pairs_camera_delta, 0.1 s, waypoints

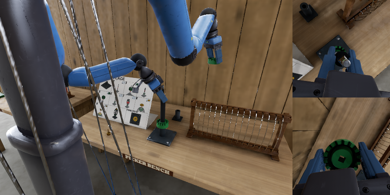R 375 -207 873, 35 83 43, 20 38 -90, 64. L 85 4 803, 54 71 46, 25 38 -89, 24. Base. Camera 1309, -3 -92 -40

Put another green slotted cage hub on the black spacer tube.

R: position x=+0 y=+0 z=+0 grip=-9 | L: position x=+0 y=+1 z=+0 rotation rx=-0.4 ry=+0.1 rz=+0.2 grip=+37 | base forward=+0 left=+0 turn_left=+0.0
